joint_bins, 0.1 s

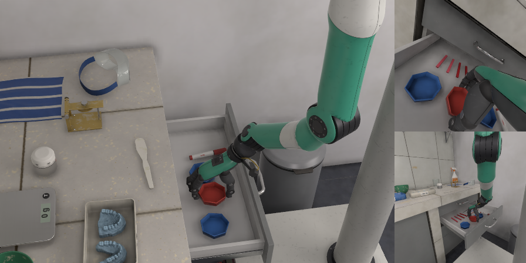R joints 63 -9 58 52 -39 -94, 308 -199 494, 0 0 -100, 99 -14 0, 84, tips 23 4 153, 30 109 154, 5 109 154. Camera 559 951 1927, -12 -70 -70, -99 16 1

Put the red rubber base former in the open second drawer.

128 129 125 130 129 125 150 128 128 128 128 128 128 128 128 128
